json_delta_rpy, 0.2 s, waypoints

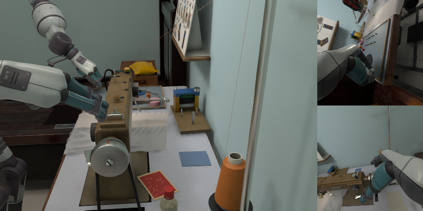R 552 -452 306, 12 70 -71, 98 -18 0, 119, tips 21 -14 152, 30 130 154, 6 130 155. L 408 387 44, 33 38 -86, -79 62 -4, 9, tips 20 -35 152, 24 -74 154, 9 -55 80. Base. Camera 751 -984 547, -3 91 -41, 100 3 -2

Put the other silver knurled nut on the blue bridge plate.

{"right": {"position": {"x": 0.0, "y": -0.5, "z": -0.7}, "thumb": {"thumb_x": -0.1, "thumb_y": 0.2, "thumb_z": 0.0}, "index": {"index_x": 0.1, "index_y": -0.1, "index_z": 0.0}, "middle": {"middle_x": -0.1, "middle_y": -0.1, "middle_z": 0.0}}, "left": {"position": {"x": 37.3, "y": -24.1, "z": 23.0}, "rotation": {"roll": 0.0, "pitch": 0.0, "yaw": -4.5}, "grip": 0.00, "thumb": {"thumb_x": 2.0, "thumb_y": -9.0, "thumb_z": -1.0}, "index": {"index_x": 1.0, "index_y": 7.0, "index_z": -2.0}, "middle": {"middle_x": 0.0, "middle_y": -1.0, "middle_z": -2.0}}}
